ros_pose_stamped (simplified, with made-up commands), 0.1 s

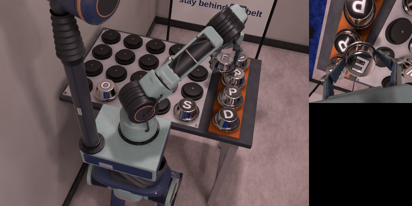R 558 -252 87, 0 -1 -100, -61 79 0, 116. Base. Camera -604 -212 1127, 62 15 -77, 27 -96 3
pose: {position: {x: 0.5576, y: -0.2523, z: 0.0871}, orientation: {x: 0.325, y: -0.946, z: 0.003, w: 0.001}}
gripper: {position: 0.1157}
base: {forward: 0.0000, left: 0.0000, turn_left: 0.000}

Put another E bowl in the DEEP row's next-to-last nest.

pose: {position: {x: 0.5768, y: -0.1884, z: 0.0871}, orientation: {x: 0.325, y: -0.946, z: 0.001, w: 0.000}}
gripper: {position: 0.1085}
base: {forward: -0.0002, left: 0.0000, turn_left: 0.000}
